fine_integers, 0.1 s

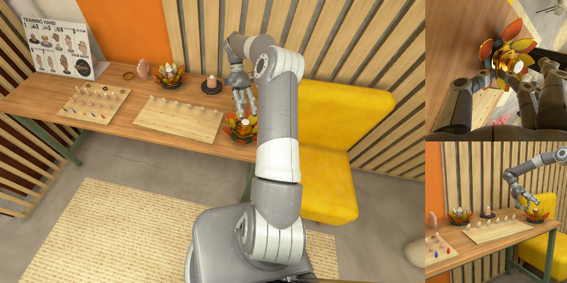R 621 -98 98, -54 -4 -84, -84 -7 54, 0, tips 0 -12 175, 30 95 176, 0 8 178, -30 94 177. Base. Head -10 56. Camera 10 144 771, 55 -10 -83, -17 -98 0
62066,-9809,9783,19667,-18092,-5306,0,0,-1209,17529,3034,9509,17604,0,779,17783,-3035,9410,17671,0,0,0,-1746,9758

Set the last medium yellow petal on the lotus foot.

62118,-9817,9743,19579,-18104,-5330,0,0,-340,17149,3034,9500,17611,0,-640,17113,-3034,9401,17678,5,-1,-1,-1767,9759
